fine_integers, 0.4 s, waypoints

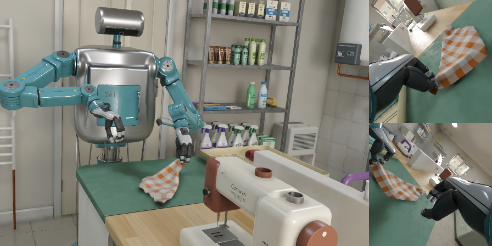R 423 -93 1015, 32 13 -94, 87 36 34, 31, tips 15 24 124, 21 70 125, 4 70 126. L 453 184 919, 3 -1 -100, -100 -2 -3, 0, tips 15 -36 125, 21 -50 126, 4 -49 126. Base. Camera 1838 -492 1417, -88 43 -21, 42 90 7
42346,-9264,101538,16127,24283,4300,3074,1542,2392,12409,2126,6962,12511,377,6971,12561,45288,18391,91924,-22253,21893,-425,0,1523,-3586,12525,2089,-5002,12554,385,-4939,12629,0,0,0

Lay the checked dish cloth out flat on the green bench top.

42337,-9268,101527,16128,24285,4301,3081,1538,2402,12409,2128,6956,12513,379,6978,12559,50810,15325,106347,-19970,20837,-3634,0,1643,-5573,11848,1953,-3630,11966,478,-4220,12250,0,1,-2
